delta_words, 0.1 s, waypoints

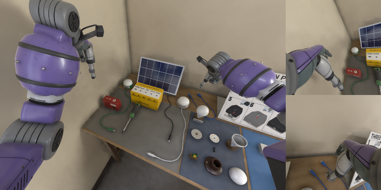R 372 434 509, -9 99 14, 86 1 51, 38, tips 16 7 121, 16 77 108, 6 43 74, -10 40 66. L -204 255 403, 0 100 0, 28 0 -96, 72, tips 15 12 123, 15 -105 124, 6 -44 75, -10 -41 66. Base. Camera 575, 0 72 69, 100 0 0

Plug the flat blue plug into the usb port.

R right 19 down 54 away 15 tipaway 2 cw 13 close 13t501511486i501493499m500500500r500500500 L up 1 tipaway 0 close 1t500500500i501500501m500500500r500500500 B500500500
